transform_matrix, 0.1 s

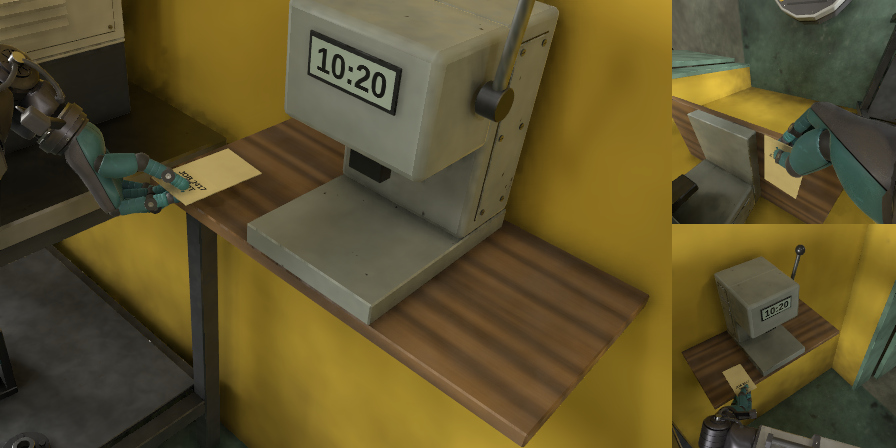R 617 237 51, 78 -62 -7, -18 -12 -98, 0, tips 16 43 121, 21 56 121, 4 52 123, -12 50 119, -28 75 108. Camera 183 -366 539, 63 51 -59, 67 -73 9
matrix: -0.595 -0.179 0.783 0.617 -0.777 -0.120 -0.618 0.237 0.205 -0.976 -0.068 0.051; gripper: 0.000; thumb: 0.016 0.043 0.121; index: 0.021 0.056 0.121; middle: 0.004 0.052 0.123; ring: -0.012 0.050 0.119; little: -0.028 0.075 0.108

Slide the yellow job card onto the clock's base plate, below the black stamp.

matrix: -0.608 -0.182 0.773 0.616 -0.767 -0.118 -0.631 0.186 0.206 -0.976 -0.068 0.055; thumb: 0.017 0.060 0.114; index: 0.020 0.048 0.119; middle: 0.005 0.046 0.120
